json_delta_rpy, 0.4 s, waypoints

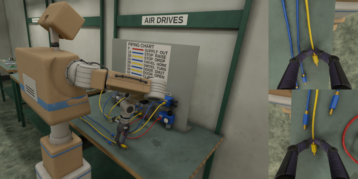R 239 -260 19, -10 9 -99, 99 13 -9, 0, tips 0 -8 146, 0 8 147. L 222 318 20, -9 -10 -99, -100 -2 9, 0, tips 0 9 147, 0 -7 147. Base. Camera -340 -881 631, 70 65 -31, 69 -72 6

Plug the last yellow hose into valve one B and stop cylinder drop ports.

{"right": {"position": {"x": -0.8, "y": -0.5, "z": 21.9}, "thumb": {"thumb_x": 0.0, "thumb_y": 25.7, "thumb_z": -15.3}, "index": {"index_x": 0.0, "index_y": -36.4, "index_z": -23.8}}, "left": {"position": {"x": -0.3, "y": 0.8, "z": 21.4}, "rotation": {"roll": 0.0, "pitch": 0.1, "yaw": 0.0}, "thumb": {"thumb_x": 0.0, "thumb_y": -26.5, "thumb_z": -15.9}, "index": {"index_x": 0.0, "index_y": 36.5, "index_z": -25.2}}, "base": {"forward": 0.1, "left": 0.0, "turn_left": 0.0}}
